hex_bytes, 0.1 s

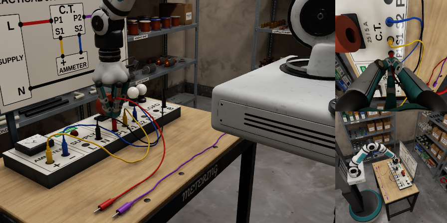R -161 362 944, 0 100 0, -4 0 -100, 4, tips 0 -9 149, 10 -2 152, 6 8 152, -7 9 152, -11 -3 151. Base. Camera 1267, 0 36 93, 100 1 0

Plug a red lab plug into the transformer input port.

800800800800800800FFF8008117FF800800800800800800800800800811801801800800800
